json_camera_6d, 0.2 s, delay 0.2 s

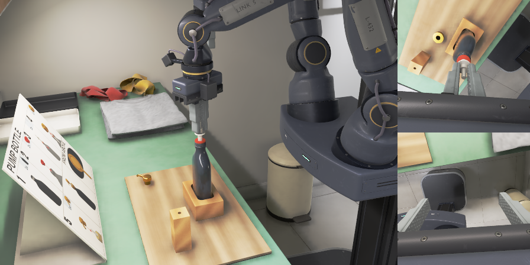R 22 -276 1242, 4 90 43, -22 -41 88, 110. L 2 -15 962, 4 90 43, 73 -32 60, 11. Base. Camera 633, -4 -90 -43
{"right": {"position": [0.022, -0.276, 1.242], "rotation": [-0.974, 0.129, -0.184, -0.221, -0.412, 0.884], "gripper": 0.110}, "left": {"position": [0.002, -0.015, 0.962], "rotation": [-0.680, -0.289, 0.674, 0.732, -0.319, 0.602], "gripper": 0.011}, "base": [0.000, 0.000, 0.000]}

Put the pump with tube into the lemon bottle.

{"right": {"position": [0.022, -0.276, 1.242], "rotation": [-0.975, 0.128, -0.184, -0.221, -0.413, 0.883], "gripper": 0.110}, "left": {"position": [0.002, -0.004, 0.969], "rotation": [-0.680, -0.291, 0.673, 0.732, -0.318, 0.603], "gripper": 0.000}, "base": [0.000, 0.000, 0.000]}
